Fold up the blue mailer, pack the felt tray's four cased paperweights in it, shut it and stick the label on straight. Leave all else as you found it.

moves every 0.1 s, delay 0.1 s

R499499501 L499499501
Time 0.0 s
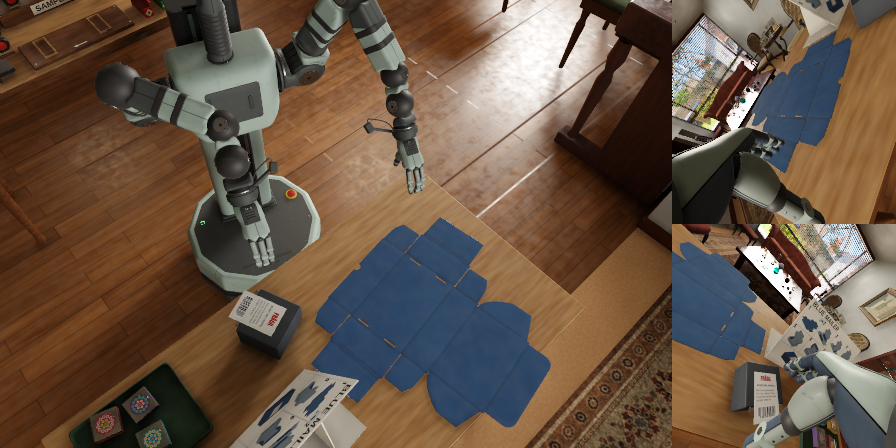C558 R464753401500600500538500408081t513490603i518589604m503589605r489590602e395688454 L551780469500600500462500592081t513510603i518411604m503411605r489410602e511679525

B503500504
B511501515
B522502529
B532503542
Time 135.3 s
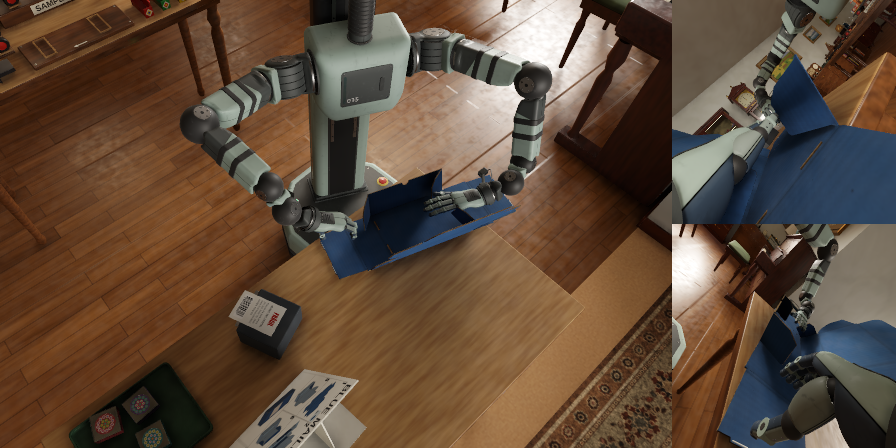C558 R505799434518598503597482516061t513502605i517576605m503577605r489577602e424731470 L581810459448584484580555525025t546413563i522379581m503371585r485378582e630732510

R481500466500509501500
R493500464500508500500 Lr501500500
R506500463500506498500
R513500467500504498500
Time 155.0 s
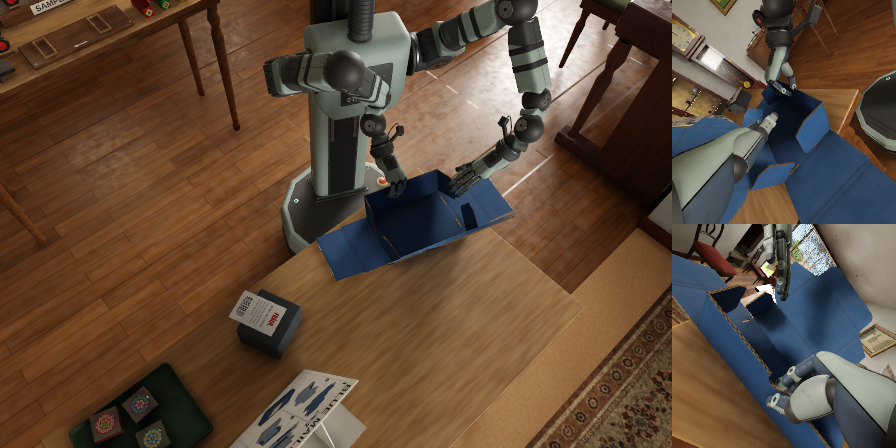C558 R548797469510598481545479413000t513531604i518541604m503540605r489540602e509701481 L603784470500600499591500541024t547413562i522379581m504372586r486378582e609688524

L538499522493497515500
L535501520493497516500
L531504518492498516500
L529509517492498515500
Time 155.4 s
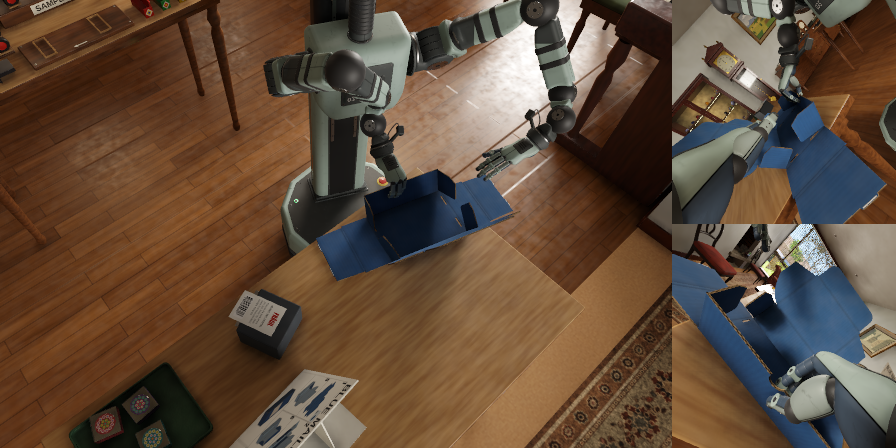C558 R548797469510598481545479413000t513531604i518541604m503540605r489540602e509701481 L619784478477596488586526543024t547413562i522379581m504371585r486378582e628699538

L527513515492498515500
L523515512493499514500
Rt505537477i498481490m502488493r502493496 L519517510494499512500
L515517509494498511500
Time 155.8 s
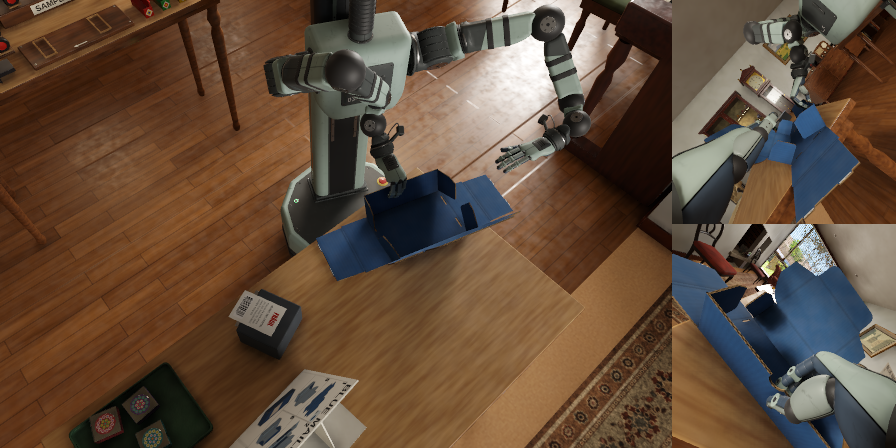C558 R548797469509598481545479413000t513531604i518541604m503540605r489540602e509701481 L630790484457587477577549540024t547413562i522379581m504371585r486378582e642719550

L511514507495498509500
L508510506496499507500
L504505504
hold
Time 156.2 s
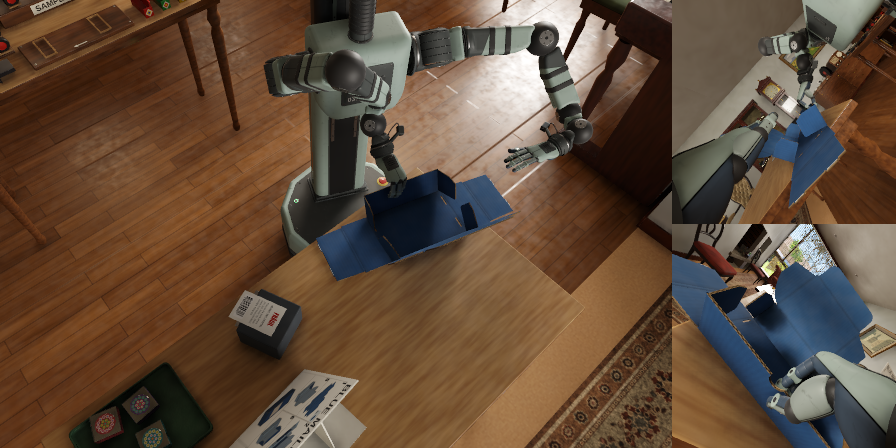C558 R548797469510598481545479413000t513531604i517541605m502540605r489540602e509701481 L634795487446579470569562538024t547413562i522379581m504371585r486378582e647737557

L499498500500500500500
L499499500
hold
hold
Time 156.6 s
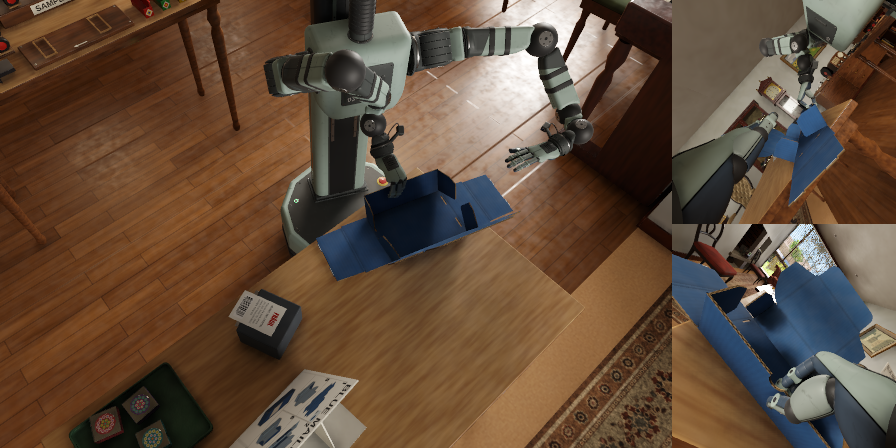C558 R548797469510598481545479413000t513531604i517541605m502540605r489540602e509701481 L635795487446579470569562538024t547413562i522379581m504371585r486378582e647739558

hold
Lt508507504i499504505m500502502
Lt519527517i498510511m500511510r500505505
Lt512552532i496523519m500520514r502515513
Lt484572538i496523517m500528516r503519515
Lt451573526m500523510r503523514
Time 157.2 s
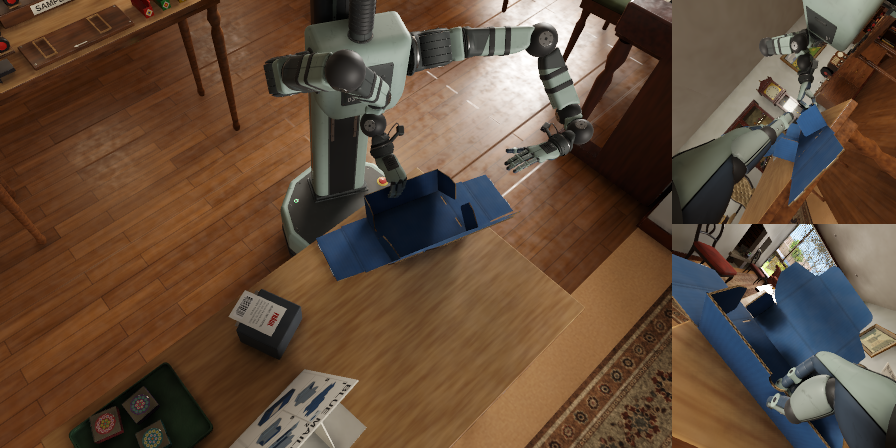C558 R548797469510598481545479413000t513531604i517541605m502540605r489540602e509701481 L635795487446579470569562538037t564436578i520390592m504382595r486384588e647739558

Lt454550511i499512506m500517506
Lt474526500m500510502r501511504
Lt493511498i500504502r501506501
L498500500t494499500i500506502m500505500r500505501
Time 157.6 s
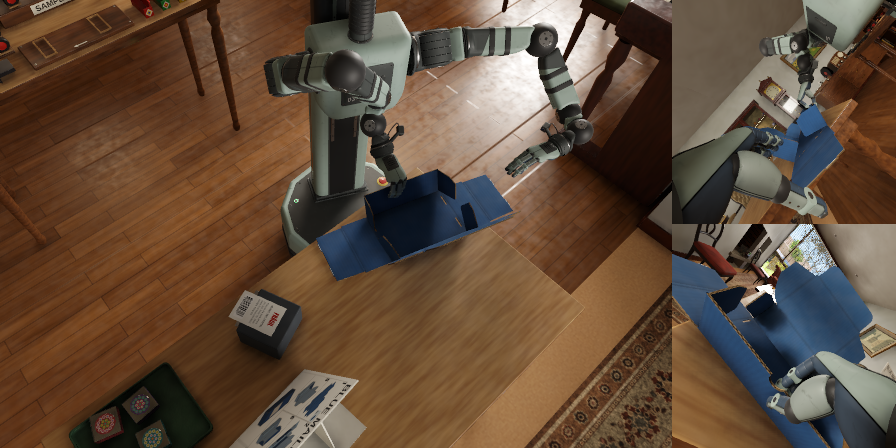C558 R548797469510598481545479413000t513531604i517541605m502540605r489540602e509701481 L635795487446579470569562538081t518506605i518410604m504408605r489407601e647739558

L497504500499500502500t495493500i500509501m499506500r500506500
L498509500498500503500t496492501i500511501m499509500r500508500
L499511501498500504500i500509499m500510500r500510500
L499511500498500504500t500496500i500502499m500506500r500505500
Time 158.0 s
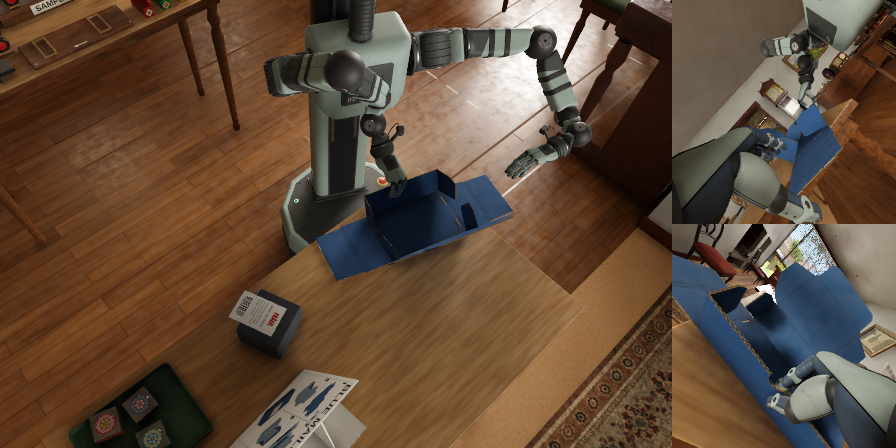C558 R548797469510598481545479413000t513531604i517541605m502540605r489540602e509701481 L634797486444577469567564537072t513503605i518420606m503415605r489415602e647742559

L500510501498500503500t500496500i500502500m500505500r500506500
L500509501498500503500m500504500
L499508500498499503500t500497500i500504500m500501500
L499508500498499503500t500486500i500509500m500504500
